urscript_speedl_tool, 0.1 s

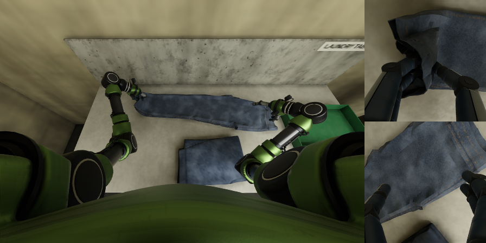R 487 624 384, 0 93 38, 76 25 -60, 115, tips 0 -67 146, 12 65 147, -12 65 147. L -289 690 528, 8 97 22, 100 -8 -2, 0, tips 0 13 145, 12 -3 146, -12 -4 147. Base. Head 0 63. Camera 775, 0 89 45, 100 0 0

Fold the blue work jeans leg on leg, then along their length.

speedl(in_tool([0.000, 0.000, 0.000, 0.00, 0.00, 0.00]), a=5) # right
rq_move(23) # right
set_thumb([0.000, 0.000, 0.000]) # right
set_index([0.000, 0.000, 0.000]) # right
set_middle([0.000, 0.000, 0.000]) # right
speedl(in_tool([0.000, 0.069, -0.040, -0.02, 0.10, 0.01]), a=5) # left
rq_move(255) # left
set_thumb([0.000, 0.000, 0.000]) # left
set_index([0.000, 0.000, 0.000]) # left
set_middle([0.000, 0.000, 0.000]) # left
set_base([0.000, 0.000, 0.00])
set_head([0.00, 0.00])
